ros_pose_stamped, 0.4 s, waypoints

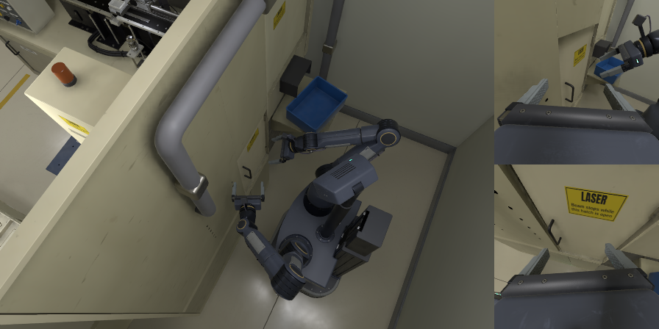R 354 -214 386, 71 22 -67, 32 -95 3, 110. L 363 13 453, 43 -84 -32, -89 -46 1, 110. Camera 37 432 1919, 24 -32 -92, -88 -46 -7
right_pose: {position: {x: 0.3537, y: -0.2142, z: 0.3857}, orientation: {x: -0.900, y: -0.156, z: -0.405, w: 0.051}}
right_gripper: {position: 0.1100}
left_pose: {position: {x: 0.3632, y: 0.0129, z: 0.4528}, orientation: {x: 0.696, y: -0.421, z: 0.495, w: 0.306}}
left_gripper: {position: 0.1100}

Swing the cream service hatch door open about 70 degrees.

right_pose: {position: {x: 0.3165, y: -0.1716, z: 0.3744}, orientation: {x: -0.902, y: -0.242, z: -0.345, w: 0.092}}
left_pose: {position: {x: 0.3635, y: 0.0125, z: 0.4528}, orientation: {x: 0.695, y: -0.421, z: 0.495, w: 0.306}}
